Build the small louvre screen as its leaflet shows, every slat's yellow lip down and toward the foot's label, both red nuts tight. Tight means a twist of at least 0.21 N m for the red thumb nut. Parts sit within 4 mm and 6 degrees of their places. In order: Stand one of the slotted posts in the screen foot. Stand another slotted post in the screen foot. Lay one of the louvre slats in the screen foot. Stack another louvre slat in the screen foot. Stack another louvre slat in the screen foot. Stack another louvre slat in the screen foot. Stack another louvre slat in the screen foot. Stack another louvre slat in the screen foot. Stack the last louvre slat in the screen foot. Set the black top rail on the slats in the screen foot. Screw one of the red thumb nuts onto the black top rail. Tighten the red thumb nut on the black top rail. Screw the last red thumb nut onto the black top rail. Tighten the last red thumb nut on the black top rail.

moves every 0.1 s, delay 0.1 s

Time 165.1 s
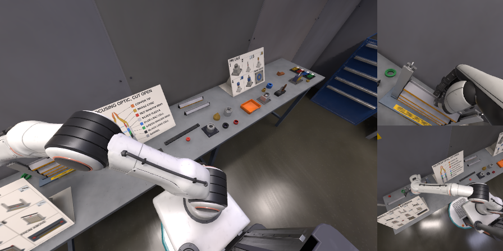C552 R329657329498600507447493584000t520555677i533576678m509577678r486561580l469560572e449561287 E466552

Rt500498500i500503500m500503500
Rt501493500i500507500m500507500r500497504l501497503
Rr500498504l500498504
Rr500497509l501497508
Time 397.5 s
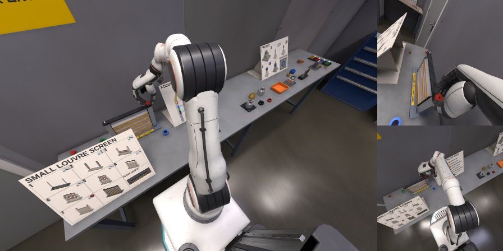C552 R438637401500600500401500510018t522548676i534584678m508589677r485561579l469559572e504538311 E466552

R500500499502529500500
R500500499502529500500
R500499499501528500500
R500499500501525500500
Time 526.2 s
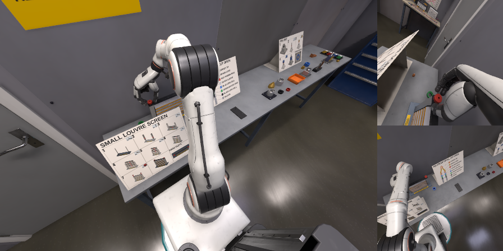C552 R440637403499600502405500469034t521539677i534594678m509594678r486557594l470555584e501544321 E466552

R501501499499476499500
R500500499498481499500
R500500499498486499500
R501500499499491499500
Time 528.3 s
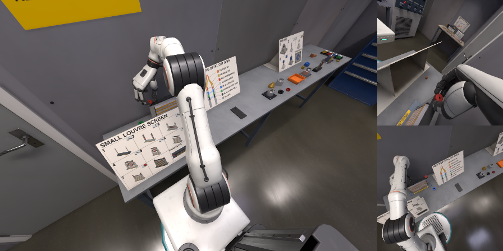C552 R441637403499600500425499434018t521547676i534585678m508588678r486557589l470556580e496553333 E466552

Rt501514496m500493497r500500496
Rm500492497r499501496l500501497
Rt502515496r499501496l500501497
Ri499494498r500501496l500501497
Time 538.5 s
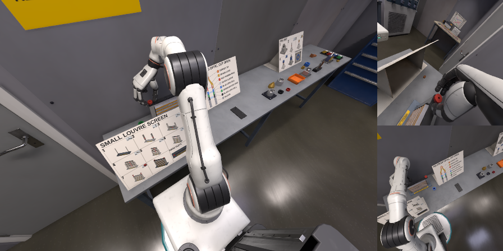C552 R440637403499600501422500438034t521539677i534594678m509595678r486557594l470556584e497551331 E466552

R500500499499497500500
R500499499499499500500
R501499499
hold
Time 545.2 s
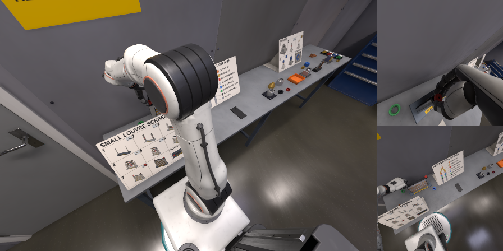C552 R441637404500600501553499585017t521547676i534584678m509587678r485561579l469560572e492538302 E466552

R500499500499524500500
R500499500499521500500
R500499500499517500500
R500499500500511500500
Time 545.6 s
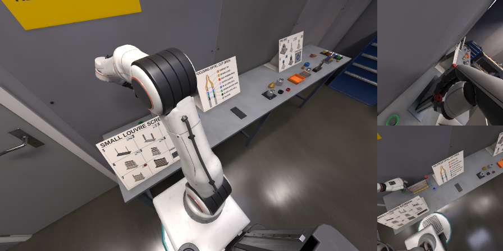C552 R441637403500600500576500565017t521547676i535584678m509587678r485561579l469560572e487541307 E466552

R500499500500505500500
hold
hold
Rt502513497i498494498m500491497
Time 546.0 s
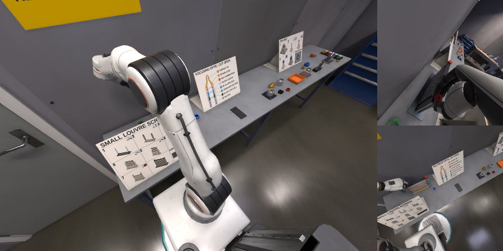C552 R441637403501600500582500557018t521547676i534584678m509588678r485561579l469560572e484543309 E466552

Rt501504499i499498499m500497499
Rt500499500i500501500m500501500
Ri500501500m500501500
Rt500499500i500502500m500501500
Rt500498500i500502500m500502500
Rt500494500i500507500m500505500r500499502l500499502
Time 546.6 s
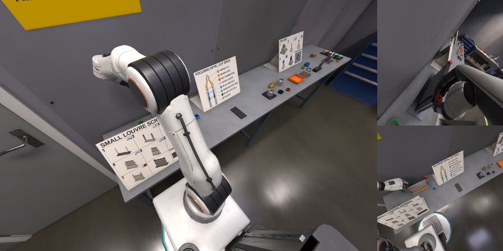C552 R441637403501600500582500557023t521545676i534587678m509591679r485561579l469560572e484543309 E466552

Ri500508500m500506499
Rm500504499r500497508l501497507
Rm500500499r500498505l502496506
Ri499500500r501496506l501498507
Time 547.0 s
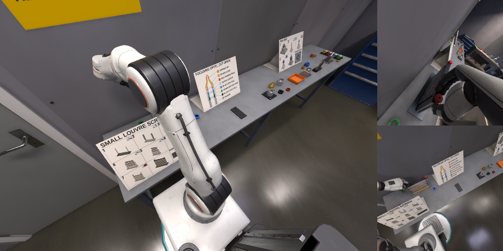C552 R441637403501600500582500557034t521539676i534594678m509596678r486558585l469557577e484543309 E466552

R501499499500498500500m500499500r501498505l501500505
R501499499500495500500
R501499499500491500500r500500503l501500502
R501499500500486500500r499501502l500500502
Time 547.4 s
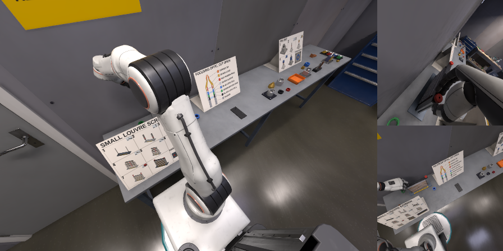C552 R441637403501600500579500561034t521539676i533594678m509595678r487556591l470556583e485542309 E466552

R502499500500480500500r499501502
R502499499500475500500
R502498498501471501500
R502498498501468501500r500500501
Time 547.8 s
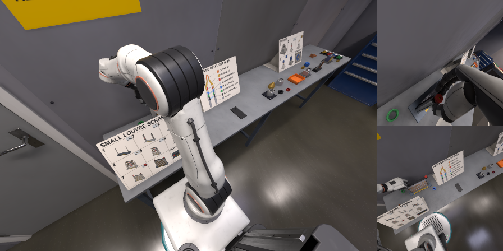C552 R441637404501600499550500587034t521539676i533594678m509595678r486557593l469556585e493537301 E466552

R502498497500467501500
R502498498500468501500
R502498498501469501500
R502499498501469501500
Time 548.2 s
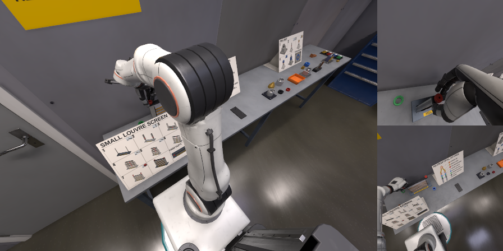C552 R441637404502600500502500600034t521539676i533594678m509595678r486557594l469556585e502534294 E466552

R502498499500473502500
R502498500500478502500
R502498499500481501500
R502499499500481501500
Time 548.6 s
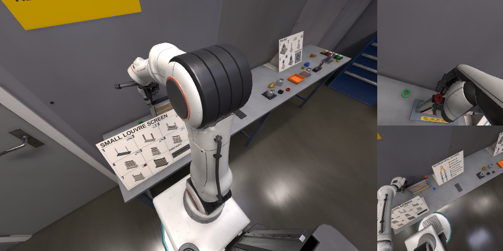C552 R441637403502600500466501594034t521539676i533594678m509595678r486557594l469556585e506533292 E466552

R502499500500482501500
R502499500500483501500
R502499500500483501500
R502499500500481501500
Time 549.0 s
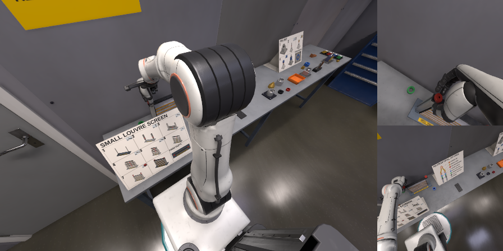C552 R441637403502600501442500581034t521539676i533594678m509595678r486557594l469556585e507533294 E466552

R501499500499480501500
R501499500499480501500
R501499500500479501500
R501499500499475502500
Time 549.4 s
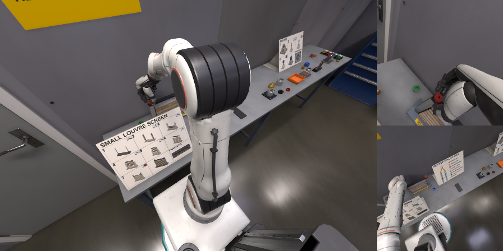C552 R441637404502600501422501563034t521539676i533594678m509595678r486557594l469556585e507534297 E466552

R501499500499472501500
R501499501499469501500
R501500500499468501500
R501500500499467501500
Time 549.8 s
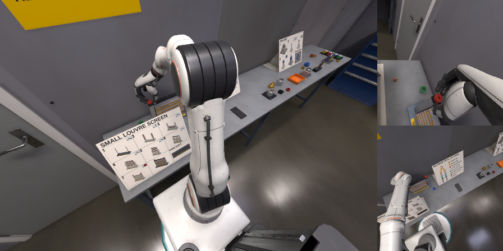C552 R441637404500600502401500517034t521539676i533594678m509595678r486557594l469556585e505538309 E466552

R501500500498467500500
R501499500498467500500
R501500500498469500500
R501500500498471500500
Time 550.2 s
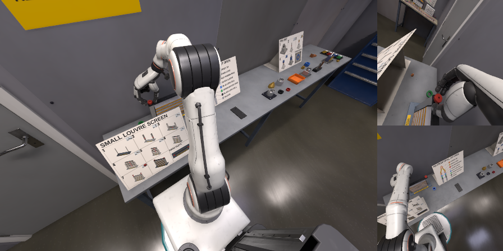C552 R441637403499600502405500467034t521539676i533594678m509595678r486557594l469556585e501545323 E466552

R501500500498474500500
R501499500499479499500
R500499499499484499500
R500499499498489499500
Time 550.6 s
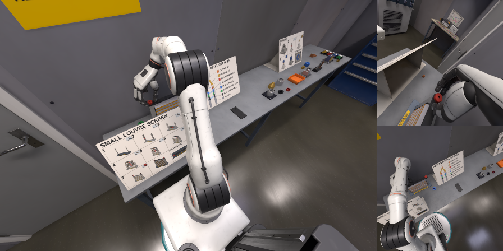C552 R441637403499600502421500438034t521539676i533594678m509595678r486557594l469556585e497551331 E466552

R501500500499494499500
hold
hold
hold
Rt501501500i500499500
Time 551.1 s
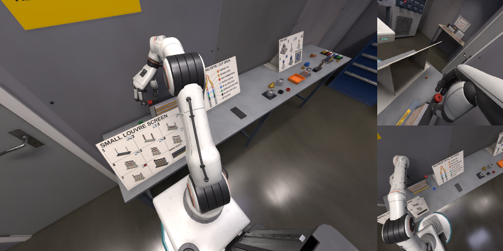C552 R441637403499600501425500434034t521539676i533594678m509595678r486557594l469556585e496553333 E466552

Rt501504500i500495500m500496500
hold
Rt500504500i500495500m500495500
Rt500503500i500495500m500495500
Rt500503500i500495500m500501500
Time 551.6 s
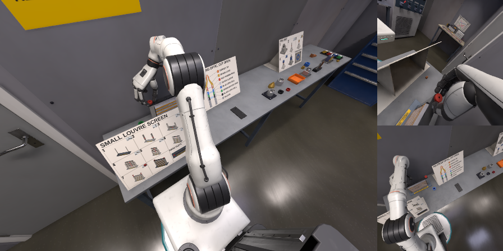C552 R441637403499600501425500434025t522543676i533589678m509591678r486557594l469556585e496553333 E466552

Rt500504500i500498500m500501500
Rt500501500i500500499
Rt500504499i499496499m500496499r500501499l501500499
Rt501510497i499492498m500493498r500500496l501500496
Rt501512496i499491497m499492497r500500496
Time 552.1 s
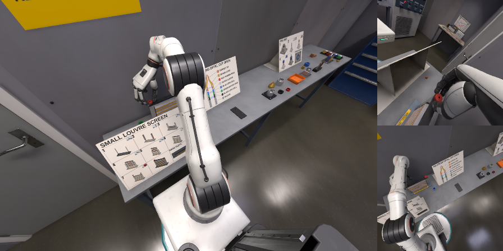C552 R441637403500600501425500434021t522546677i534587678m509591678r486557594l470556585e496553333 E466552

Rt501510497i499493498m499494498r500500496l501501496
Ri499493498m500494498r500500496l501501496
Rr500501496
Rr500501496l500501497
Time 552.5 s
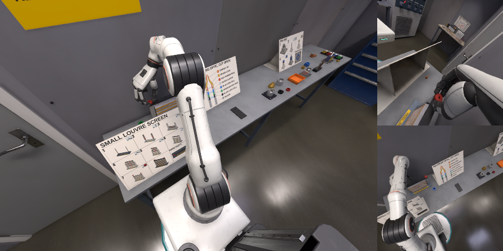C552 R441637403499600501425500434018t522547676i534585678m509589678r486557587l470557579e496553333 E466552

Rt500510497r500501496l500501497
hold
Rr500501496l500501497
R501499499500502500500
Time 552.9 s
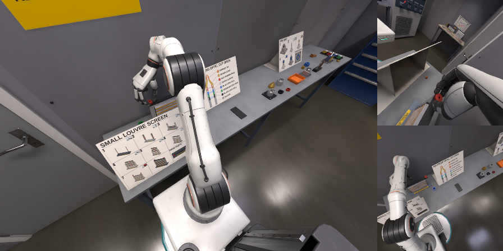C552 R441637403499600501425500434018t522547676i534585678m509589678r486558583l470558576e496553333 E466552

R500499499500505500500m499493498r499502498l500501497
R500499499500510500500r499502499
R500499499500515501500m500494498r499502499
R501498499500520501500t501511497r500502499
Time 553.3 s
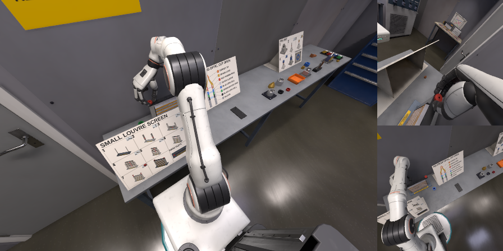C552 R441637403500600500418500443018t521547676i534584678m509588678r486560580l469559572e498550330 E466552

R501498499501524500500t502513497m500494498
R500498499501525500500t502515496i498492498m499492497
R500498499501526501500t502516496
R501499499501526501500t502516495i498492497
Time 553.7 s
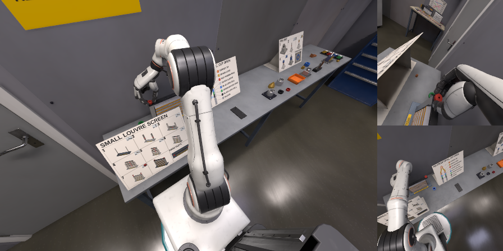C552 R441637403500600499403500477018t521547676i534584678m509588678r486561579l469559572e502543321 E466552

R501499499502526500500
R501499499502524500500m500492497
R501499499502520500500
R501499499501515500500
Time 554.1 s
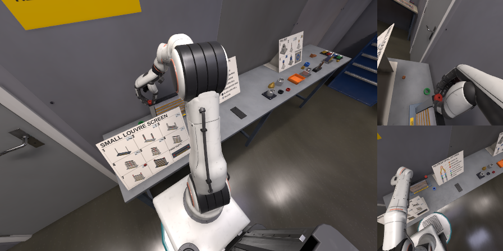C552 R441637404500600500401500515017t522548676i534584678m508588678r486561579l469559572e505538310 E466552

R501499499501509500500
R501499499501504500500
Rt501512497i498493498m500493498
Rt501511497
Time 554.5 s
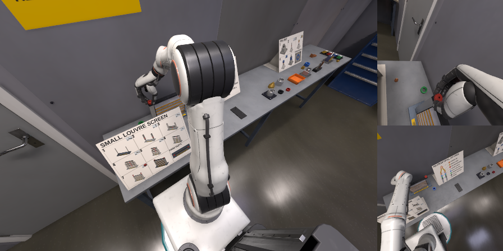C552 R441637404500600500404500527017t522548676i534584678m508588678r486561579l469559572e505537308 E466552

Rt502513496i498492498m500493497
Rt502515495i498491497m500492496
R501499499500502500500
R501499500500505500500
R501499499500511500500m500492497
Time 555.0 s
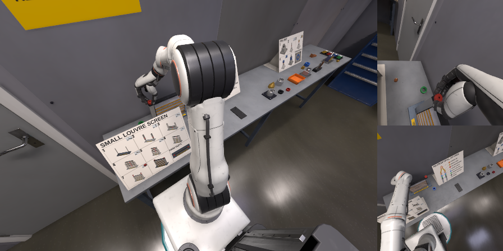C552 R441637403500600501404500529018t522547676i534584678m509588678r486561579l469559572e505537306 E466552

R500499499500517500500t501511497i499494498m500494498
R500499499501522500500t501512497i499493498m500493498
R500499499501525500500t502514496i498492497m500492497
R500499499501524500500t502516495
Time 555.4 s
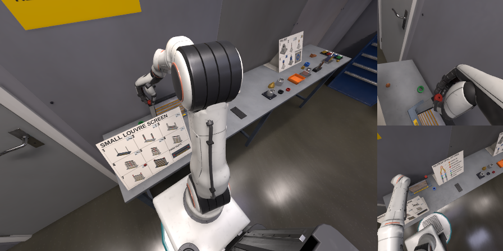C552 R441637404500600500414500551018t521547676i534584678m509588678r486561579l469559572e506535301 E466552

R500499499501521499500
R501499499501520499500
R501500499501519500500
R500500500500517500500
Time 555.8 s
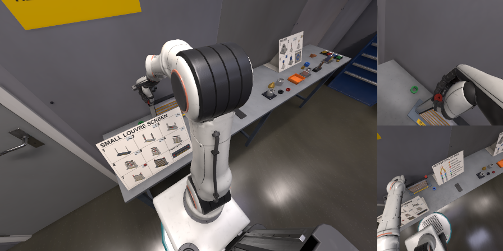C552 R441637404500600500436500577018t522547676i534584678m509589678r486561579l469559572e507533295 E466552

R500500500500518499500
R500500500500518499500
R500500499500518499500
R501499500500515500500
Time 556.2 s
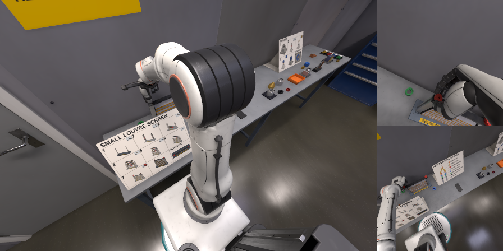C552 R441637404500600500459500591018t522547676i534584678m509588678r486561579l469559572e506533293 E466552

R501499500501510500500
R501499500501505499500
R501499500500502499500
Rt502513496i499493498m499493497
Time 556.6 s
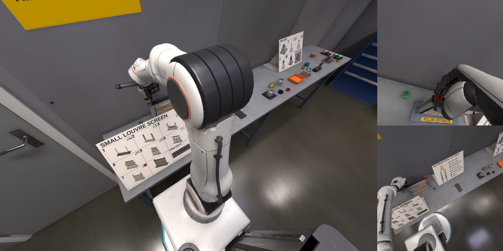C552 R441637404501600501475499597018t522547676i534584678m509588678r486561579l469559572e506533292 E466552

Rt502514496
Rt502511497m500494498
R501499500500502500500t501510497i499494498
R501499500500505500500
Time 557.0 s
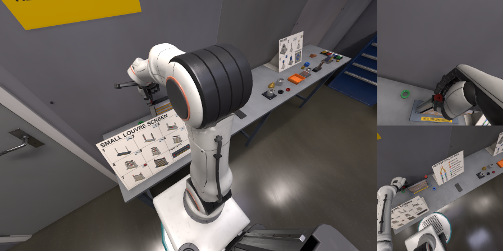C552 R441637404501600500476500597018t522547676i534584678m509588678r486561579l469559572e506533292 E466552

R500499499500510500500t501511497
R500499500500516500500
R500499500500521500500t502512497
R500499500500524500500t503514496i498494498m499493497
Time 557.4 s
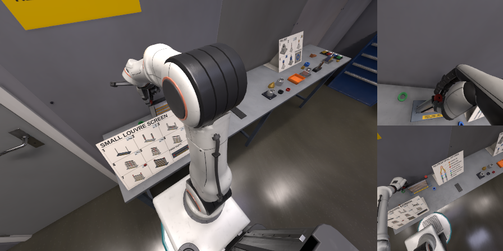C552 R441637404500600500495500600018t521546676i534583677m509588678r486561579l469559572e504533293 E466552

R500499500500527499500t503516496i498493498m499492497
R500498500500527499500
R500499500500526499500t502516495i498492498m500492497
R500499500500526499500
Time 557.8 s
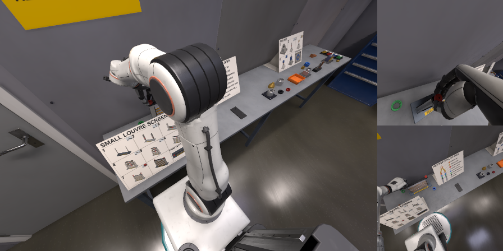C552 R441637404500600500539500592018t522547676i534584678m508588678r486561579l469559572e497536299 E466552

R500500501500527499500
R501500501499526499500
R501500500499524500500
R501500500499521500500
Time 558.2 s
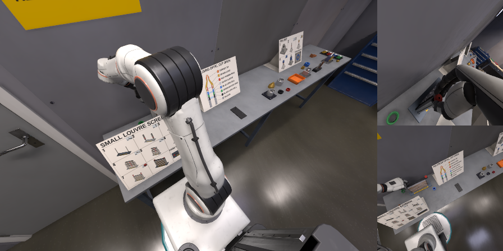C552 R441637404500600500571500570018t521547676i533583678m509588678r486561579l469559572e488540306 E466552

R501500500499516499500
R500500500499510499500
R500500499500505500500
R501500499
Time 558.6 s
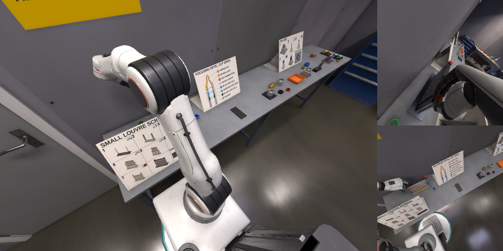C552 R441637404501600500583499556017t521547676i533583678m509588678r486561579l469559572e484543309 E466552

hold
R501500499499500500500t503513497i499494498m500493497
Rt503511497i499495498m500494497
Rt502510498m500495498
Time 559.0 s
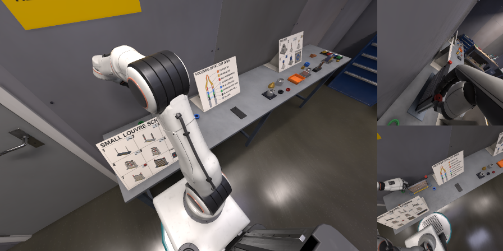C552 R441637404501600500583499556018t521547676i534584678m509588677r486561579l469559572e484543310 E466552

Rt501504499i499498499m500498499
Rt499500500i500500501m500500501
Rt500499500i500501500m500501500
Rt500498500i500501500m500501500
Rt500498500i500502500m500502500
Rt500496500i500504500m500504500
Rt500495500i500510500m500506500r500498506l501498505
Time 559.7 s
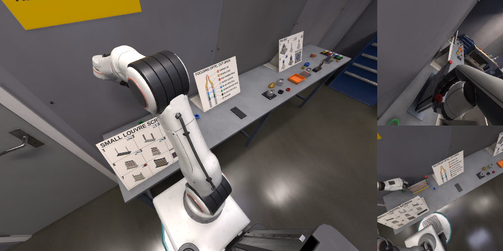C552 R441637403501600499583500556023t521544676i534586678m509591678r486561579l469559572e484543310 E466552

Ri500508500m500503500r500498505l500498504
Ri500504500m501500500r500497509l501497508
Rm500499500r500500506l500499504
R501498500500498500500m500499500r500500505
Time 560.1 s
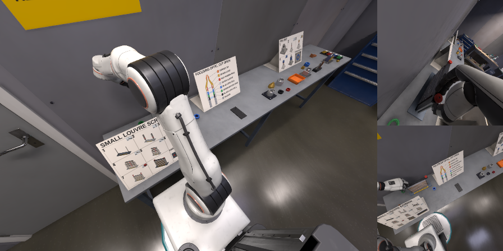C552 R441637403501600499583500556034t521540676i534595678m509595678r486558586l469557577e484543310 E466552

R500498500500496500500r500500503l501500502
R501499499500492500500r500500503l501500502
R501499498500487500500r500499502l501500502
R501498499500482501500r500499502l500500503
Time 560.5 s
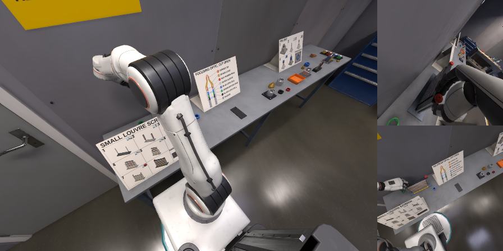C552 R441637404501600499579500562034t521539676i534595678m509594678r486558592l470556581e486542308 E466552

R501498499500477501500
R502499499501472500500
R501498499501469500500
R501498498500467501500
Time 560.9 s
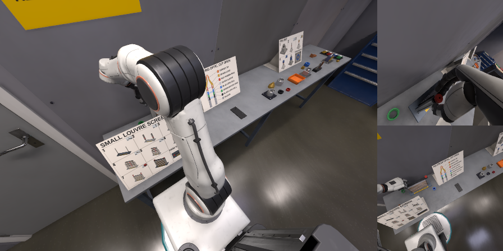C552 R441637404502600499548500588034t521539676i534595678m509594678r486557594l469556584e495536300 E466552

R502498498500467501500
R503498498501468501500l501499500
R502499498501469502500
R502499498500472502500
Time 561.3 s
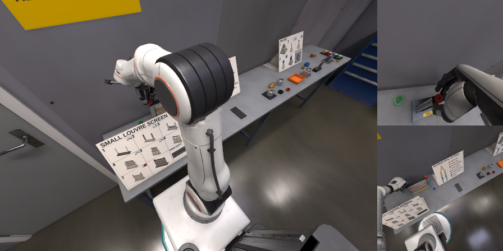C552 R441637404502600500505500600034t521539676i534595678m509594678r486557594l470556584e502534295 E466552

R502498499500477501500
R502498500500481501500
R502499500500481501500
R502499500500482502500
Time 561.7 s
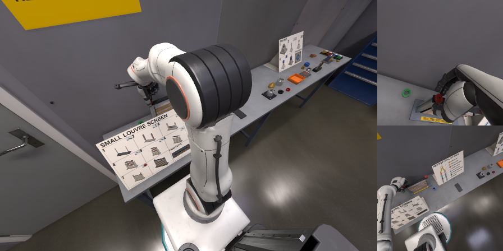C552 R441637403502600500465501594034t521539676i534595678m509594678r486557594l470555584e506533293 E466552

R502499500500482502500
R502499500500482501500
R502500500500482501500
R501500500499482501500
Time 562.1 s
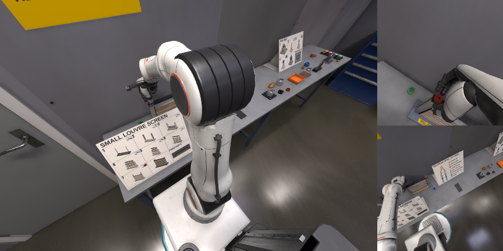C552 R441637404501600501440500580034t521539676i534595678m509594678r486557594l470555584e507533294 E466552

R501499499499481501500
R501499499500479501500
R502499500500476501500
R502498501499472501500
